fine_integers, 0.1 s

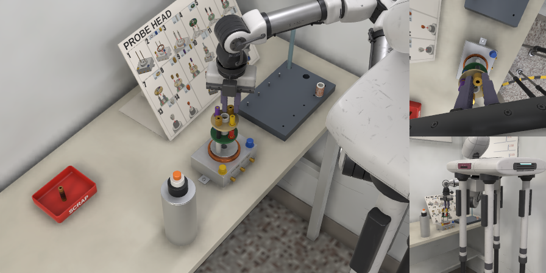R 603 19 188, 0 0 -100, -80 -61 0, 17. Base. Camera -97 766 1258, 48 -45 -76, -70 -72 -1
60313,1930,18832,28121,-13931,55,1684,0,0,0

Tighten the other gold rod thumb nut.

60304,1952,18831,27782,-14590,49,3184,4,0,-1
